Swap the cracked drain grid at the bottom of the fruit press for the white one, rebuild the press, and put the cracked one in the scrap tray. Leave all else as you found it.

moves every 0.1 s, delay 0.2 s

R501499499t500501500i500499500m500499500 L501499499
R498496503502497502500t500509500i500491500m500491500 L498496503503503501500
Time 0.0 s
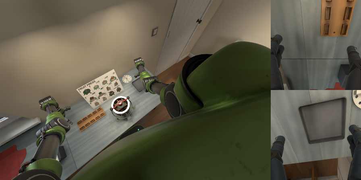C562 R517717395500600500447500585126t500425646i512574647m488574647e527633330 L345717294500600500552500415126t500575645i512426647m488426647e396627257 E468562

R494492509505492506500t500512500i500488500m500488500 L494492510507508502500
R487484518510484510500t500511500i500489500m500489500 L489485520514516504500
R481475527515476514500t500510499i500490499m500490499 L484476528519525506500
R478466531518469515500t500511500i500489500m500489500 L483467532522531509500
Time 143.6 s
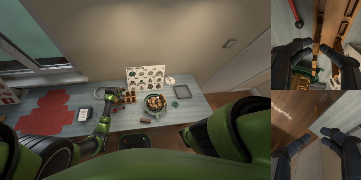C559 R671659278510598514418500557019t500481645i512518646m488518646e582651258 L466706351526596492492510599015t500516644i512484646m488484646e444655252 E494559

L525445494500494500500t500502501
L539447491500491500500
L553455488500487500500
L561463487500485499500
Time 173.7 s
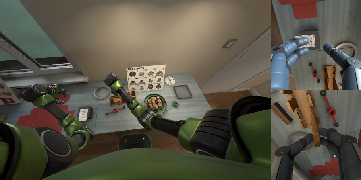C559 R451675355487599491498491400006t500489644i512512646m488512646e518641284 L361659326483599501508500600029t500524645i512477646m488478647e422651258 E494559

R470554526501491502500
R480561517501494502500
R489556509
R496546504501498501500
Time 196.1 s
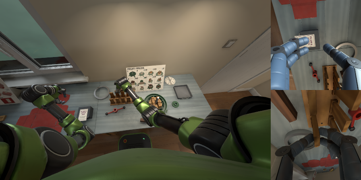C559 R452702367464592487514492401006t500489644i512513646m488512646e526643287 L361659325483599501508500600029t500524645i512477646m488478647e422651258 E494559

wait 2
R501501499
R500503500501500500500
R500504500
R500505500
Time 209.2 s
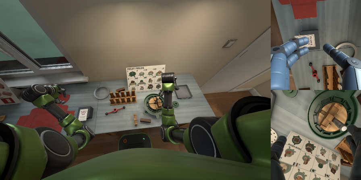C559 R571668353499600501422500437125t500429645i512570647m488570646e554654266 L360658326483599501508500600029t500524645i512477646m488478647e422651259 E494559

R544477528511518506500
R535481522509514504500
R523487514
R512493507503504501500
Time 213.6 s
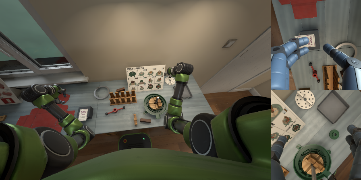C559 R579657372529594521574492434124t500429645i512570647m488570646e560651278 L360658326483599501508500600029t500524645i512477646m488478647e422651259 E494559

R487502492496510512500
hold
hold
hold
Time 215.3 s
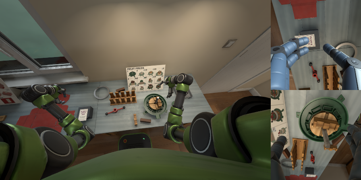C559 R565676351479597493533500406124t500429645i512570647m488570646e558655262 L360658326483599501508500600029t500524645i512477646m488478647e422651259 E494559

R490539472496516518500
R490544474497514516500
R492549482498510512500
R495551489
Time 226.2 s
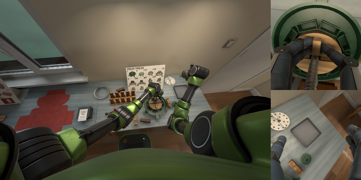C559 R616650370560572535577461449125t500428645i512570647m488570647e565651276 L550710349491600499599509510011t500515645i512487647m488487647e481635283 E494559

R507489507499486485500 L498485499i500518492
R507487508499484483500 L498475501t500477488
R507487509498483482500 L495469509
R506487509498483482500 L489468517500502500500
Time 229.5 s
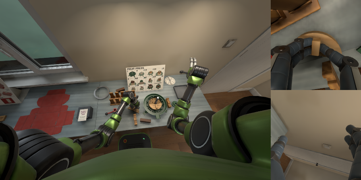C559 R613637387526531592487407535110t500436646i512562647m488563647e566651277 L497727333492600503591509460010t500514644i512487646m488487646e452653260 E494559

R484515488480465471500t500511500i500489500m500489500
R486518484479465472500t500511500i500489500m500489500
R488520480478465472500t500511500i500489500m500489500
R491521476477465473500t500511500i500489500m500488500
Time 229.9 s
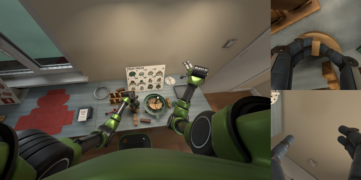C559 R607641385503545589446425539084t500449646i512550647m488550647e565651276 L497727333492600503591509460010t500514644i512487646m488487646e452653260 E494559

R494521473476466473500t500511500i500488500m500488500
R498520469474466474500t500511500i500488500m500488500
R501520467473466475500t500512500i500488500m500488500
R505518464472466476500t500512500i500488500m500488500
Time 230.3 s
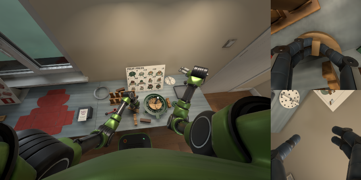C559 R604649378489567574415454528058t500462646i512537647m488536647e565651276 L497727333492600503591509460010t500514644i512487646m488487646e452653260 E494559

R509517462472467476500t500505499i500496499m500496499
R513514459471467477500t500513496i500490497m500490497
R515511459471469478500t500504499i500497499m500497499
R513507466476475483500t500512497i500491498m500491498 Lt500478490i500519491m500521490
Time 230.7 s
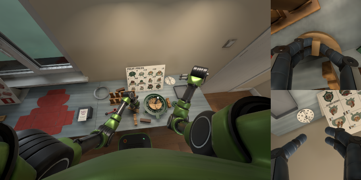C559 R606655366487588546401484503036t500473646i512526647m488526646e565651276 L497727333492600503591509460010t500514644i512487646m488487646e452653260 E494559

R509504476482482488500t500497502i500500502m500501502
R505502487t500504499i500497500m500497500
R502500493t500494502i500503501m500503501
hold
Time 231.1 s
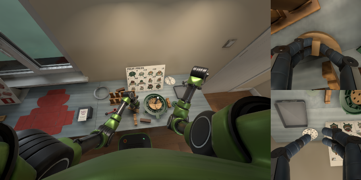C559 R610658356495598520402499479023t500481644i512520646m488520646e565651276 L497727333492600503591509460010t500514645i512487646m488487646e452653260 E494559

hold
hold
R499499499
R497500498m500501501 Lt500483493i500514494m500516494
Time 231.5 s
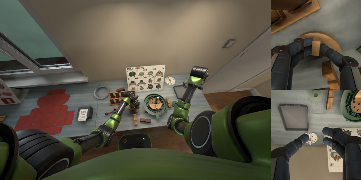C559 R610658355496598517403500477029t500476645i512522646m488522646e565651276 L497727333492600503591509460010t500514645i512487646m488487646e452653260 E494559

R487503494 Lt500494498i500505498m500505498
R474508488499500500500 Lt500501500i500499500m500499500
R459512481499500501500 L499498499t500502500i500498500m500498500
R447514475498500502500 Lt500503500i500497500m500497500
R440516471498500502500 L499497498t500504500i500496500m500496500
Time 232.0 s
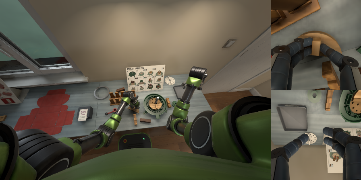C559 R606660353496599517403500477030t500476645i512522646m488523647e562652272 L497727333492600503591509460013t500516645i512485646m488486647e452653260 E494559

R438518469498500502500 L499495498t500507500i500494500m500493500
R438518468498500503500 L499485499t500505500i500494500
R438518469497500503500 L499472499
R439519469497501503500 L496458499501499500500t500501500
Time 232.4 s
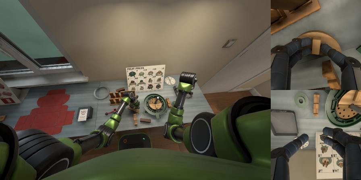C559 R588665345494599515403498477030t500476645i512522646m488523647e555655260 L497726333492600503591509460023t500521645i512481646m488481647e452653260 E494559

R440522470497501503500 L491449498501496500500
R441527471495502502500 L479444497501491499500
R444532474494504502500 L466443496501486499500
R452538478491507501500 L452448497501481499500
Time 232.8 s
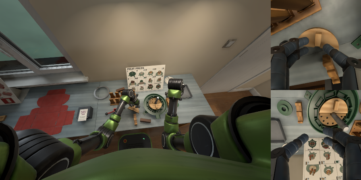C559 R569672336492599512403495478030t500476645i512522646m488523647e553656248 L496714333492600504592509462028t500523645i512478646m488478647e450654257 E494559

R463545483489509501500 L443454497501477499500
R477550490490508500500 L437462497501475499500
R488555495493505500500 L434469497502474499500
R495557498 L433474495502474499500
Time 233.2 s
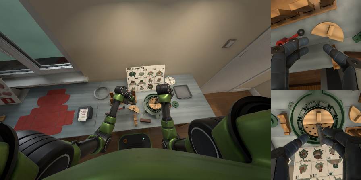C559 R555684330491600504401492486030t500476645i512522646m488523647e554656245 L482698332493600504598508481028t500523645i512478646m488478647e446655250 E494559

R498556498 L433478494502474499500
R499549497 L433479494502474500500
R500539497 L434480494502474500500
R500525498 L434479494503473500500
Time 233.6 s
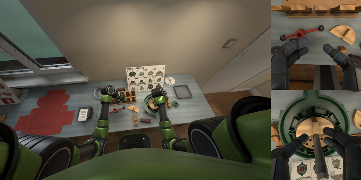C559 R553701329492600499401492489030t500476645i512522646m488523647e554656243 L461690331494600504600506508028t500523645i512478646m488478647e443656243 E494559

L434479495503473500500
R500505499 L434479495503473501500
L434479496502474501500
L434479496502474501500
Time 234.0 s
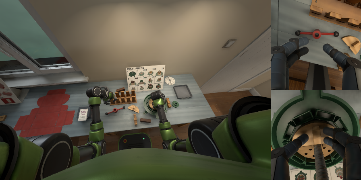C559 R553710329491600499401491489030t500476645i512522646m488523647e554656242 L441683330494600505593504536028t500523645i512478646m488478647e443656241 E494559

L433479496502474501500
L433480496503474502500
L433480495502473502500
L434481495502473502500
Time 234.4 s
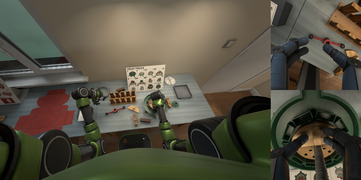C559 R553710329491600499401491489030t500476645i512522646m488523647e555656242 L420677329492600506580503560028t500523645i512478646m488478647e441656243 E494559

L434480495502473502500
L434480495502474502500
L434479495502474502500
L435479495502474502500
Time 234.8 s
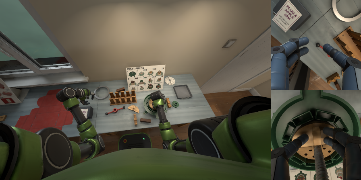C559 R553710329491600499401491489030t500476645i512522646m488523647e555656242 L400671328489599505559502581028t500523645i512478646m488478647e437655248 E494559

L436479495502474503500
L436479496502474503500
L437480496502475503500
L444482496502478503500
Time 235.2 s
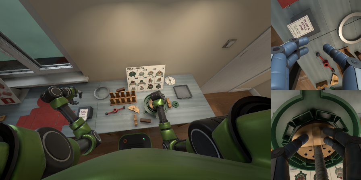C559 R553710329492600499401492489030t500476645i512522646m488523647e555656242 L379665327487599504535501594028t500523645i512478646m488478647e429654254 E494559

L455486496501482503500
L471490497501488502500
hold
hold
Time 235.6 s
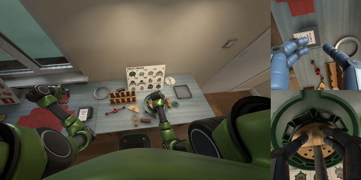C559 R553710329492600499401492489030t500476645i512522646m488523647e555656242 L362660326484599502512500599028t500523645i512478646m488478647e422651259 E494559

hold
hold
hold
hold
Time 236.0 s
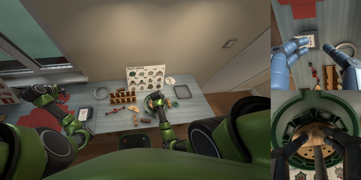C559 R553710329492600499401492489030t500476645i512522646m488523647e555656242 L360659326483599502508500600028t500523645i512478646m488478647e421651259 E494559

R501500499 L502500499
R502500500
hold
L502499499
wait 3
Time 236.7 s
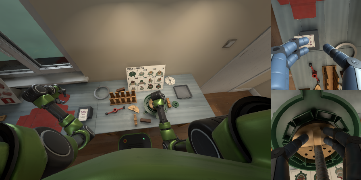C559 R553710329492600499401492489030t500476645i512522646m488523647e555656242 L360659326483598502508500600028t500523645i512478646m488478647e422651259 E494559

R499500499t500505500i500496501m500494500
R498500498500501500500
Rt500505500i500496500m500494500
R499500499t500505500i500494500m500494500
Rt500505500i500494500m500494500
Rt500505500m500494500
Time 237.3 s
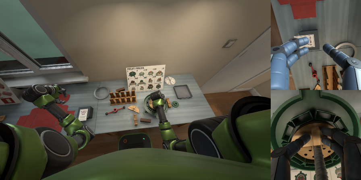C559 R553710329492600499401492490020t500481645i512519647m488517647e555656242 L360659326483599502508500600028t500523645i512478646m488478647e422651259 E494559

Rt500502500i500494500m500499500
Ri500498499m500497499
Rt500510496i500492497m500491496
Rt500520490i500485493m500483492
R501498499t500526486i500481491m500479490
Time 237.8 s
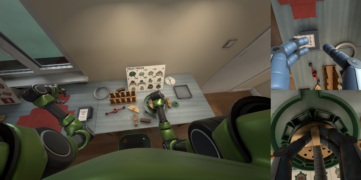C559 R553710329492600499401492490014t500484646i512514647m488514647e555656242 L360659326483599502508500600028t500523645i512478646m488478647e422651259 E494559

R501494499t500524487i500481491
R500485499t500523488
R500476498
R502469493500498501500
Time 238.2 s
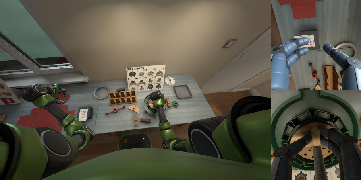C559 R553709329492600499401492490010t500486644i512513646m488513647e555656242 L360659326483599502508500600028t500523645i512478646m488478647e422651259 E494559

R509466487500495501500
R525467481500494500500
R542470478500494500500 L501499499
R558478481
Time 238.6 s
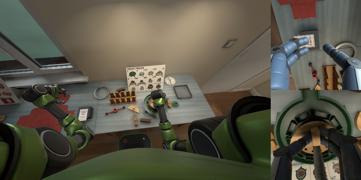C559 R554700326491600499401491487010t500486644i512513646m488513647e555655239 L360659326483599502508500600028t500523645i512478646m488478647e422651259 E494559

R567487484
R572496488500501499500
R574503491500502499500
R574511492500503499500
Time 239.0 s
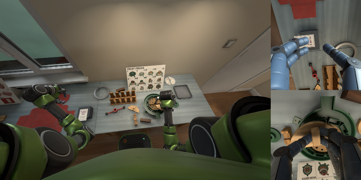C559 R571694321490600499402490483010t500486644i512513646m488513647e552655235 L360659327483599502508500600028t500523645i512478646m488478647e422651259 E494559

R572519493500504499500
R567529494
R560539495500503498500
R549550495500503499500
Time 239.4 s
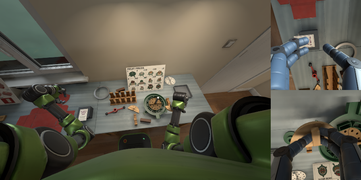C559 R593697319490600499401490486010t500486644i512513646m488513647e549655239 L360659326483599502508500600028t500523645i512478646m488478647e422651259 E494559

R537558496
R524559497
R513556498
R505544499
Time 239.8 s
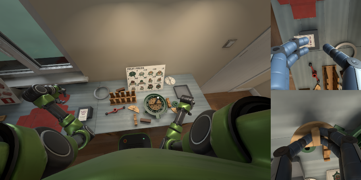C559 R608712318490600498401490489010t500486644i512513646m488513647e550656244 L360659326483599502508500600028t500523645i512478646m488478647e422651259 E494559

R502532499
R500518499
R500509499
hold
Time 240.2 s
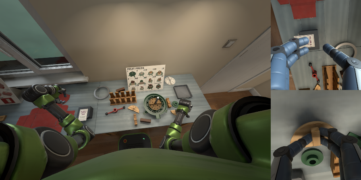C559 R610726317491600499401491489010t500486644i512513646m488513647e550656245 L360659326483598502508500600028t500523645i512478646m488478647e422651259 E494559

hold
hold
Rt500517492i500485493m500484493 L500488499
R500499499t500506498i500495498m500494498 L499477499
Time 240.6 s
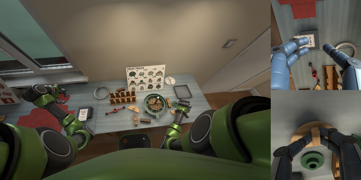C559 R610727317491600499401491489010t500486644i512513646m488513647e550656245 L360659326483598502508500600028t500523645i512478646m488478647e422651259 E494559

Rt500499500i500501500m500501500 L499468499
Rt500498500i500502500m500502500 L499468498
R500498499t500497500i500503500m500503500 L499477498
R500495499t500497500i500504500m500504500
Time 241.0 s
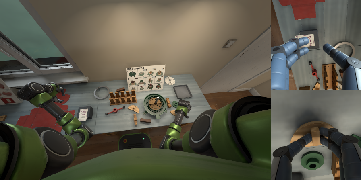C559 R610727317491600499401491490014t500484645i512515647m488515647e550656245 L360652326483598502508500600028t500523645i512478646m488478647e418650262 E494559

R500486499t500493500i500507500m500507500 L500494498
R500475499
R500462501
R499451503501499500500
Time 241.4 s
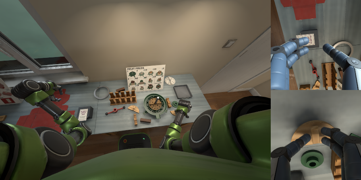C559 R610724317491600499401491490026t500478645i512521647m488521647e550656244 L360648326483598502508500600028t500523645i512478646m488478647e417649263 E494559

R496443509501498499500t500500501
R492438514502497499500
R489436522502495499500
R487437527503494500500
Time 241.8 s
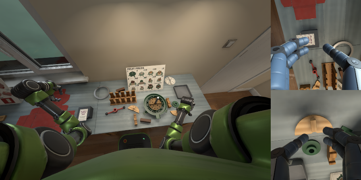C559 R609708320492600500401492488029t500477646i512522647m488522647e550656244 L360648326483598502508500600028t500523645i512478646m488478647e417649263 E494559

R485440532504493500500
R484442535504492500500
R482446539505492499500
R480448542505491499500
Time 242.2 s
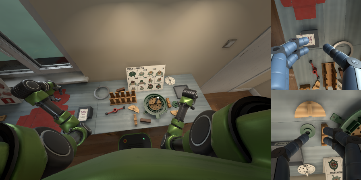C559 R604689329493600503402494481029t500477646i512523647m488522647e554656250 L360648326483598502508500600028t500523645i512478646m488478647e417649263 E494559

R478449544505491499500
R477450544505491500500
R478450545505491500500
R479450545506491500500
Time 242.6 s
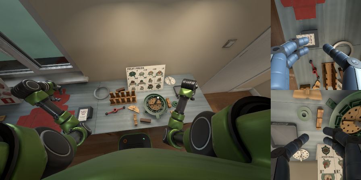C559 R598673343494600508404497471029t500477646i512523647m488522647e558655261 L360648326483598502508500600028t500523645i512478646m488478647e417649263 E494559

R479449545506491500500
R480450543506491500500
R482456537505492500500
R486465530504494500500
